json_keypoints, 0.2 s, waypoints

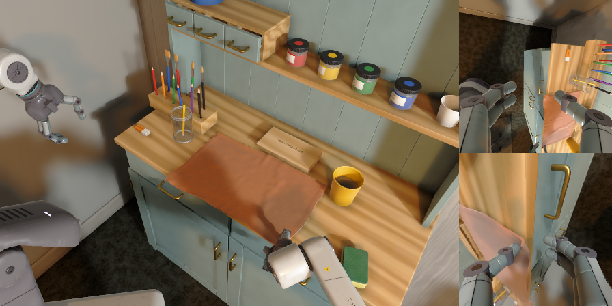R 399 -451 820, 59 -11 -80, -66 50 -56, 37, tips 0 -32 146, 12 21 147, -12 23 146. L 700 75 1069, 24 -25 -94, 66 -67 35, 61, tips 0 39 145, 12 -38 147, -12 -39 147. Camera -78 -240 1727, 68 -11 -72, -14 -99 2
{"right": {"points": [328.3, -437.3, 916.1, 417.9, -465.3, 836.2, 380.3, -436.7, 804.3], "thumb": [0.0, -32.4, 145.5], "index": [11.5, 20.6, 146.6], "middle": [-11.5, 22.8, 146.3]}, "left": {"points": [670.6, 104.2, 1181.8, 726.2, 47.8, 1083.0, 673.0, 101.4, 1055.3], "thumb": [0.0, 39.2, 145.3], "index": [11.5, -38.1, 146.7], "middle": [-11.5, -38.6, 146.9]}}

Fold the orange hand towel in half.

{"right": {"points": [329.4, -438.0, 918.4, 417.7, -465.1, 837.3, 382.6, -438.4, 807.6], "index": [11.5, 15.6, 146.6], "middle": [-11.5, 18.9, 146.3]}, "left": {"points": [670.3, 104.4, 1181.9, 725.8, 48.0, 1083.1, 672.8, 101.5, 1055.4], "index": [11.5, -38.6, 146.7], "middle": [-11.5, -38.5, 146.8]}}
